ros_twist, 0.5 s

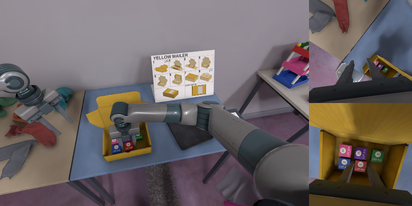R 522 37 808, 0 0 -100, 2 -100 0, 50. L 563 280 992, 0 -14 -99, 72 -69 10, 50. Base. Camera 134 -15 1513, 67 -15 -73, -21 -98 0

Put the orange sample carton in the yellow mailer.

right_twist: {linear: {x: -0.001, y: 0.000, z: 0.076}, angular: {x: 0.00, y: 0.00, z: 0.00}}
right_gripper: {position: 0.050}
left_twist: {linear: {x: 0.000, y: 0.000, z: 0.000}, angular: {x: 0.00, y: 0.00, z: 0.00}}
left_gripper: {position: 0.050}
cmd_vel: {linear: {x: 0.000, y: 0.000}, angular: {z: 0.000}}
